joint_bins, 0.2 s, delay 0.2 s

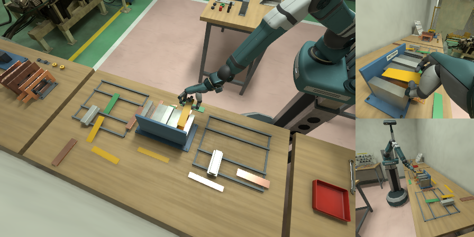R joints -37 50 97 -21 48, 593 446 145, 6 61 -79, 100 1 9, 18, tips 17 23 107, 18 69 108, 6 45 65. Torso joints 743. Base. Camera 463 892 842, 19 -46 -87, -93 -37 -1

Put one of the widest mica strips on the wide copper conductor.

128 129 127 128 128 9 128 128 128 128 128 128 128 128 128 128 128 128 128
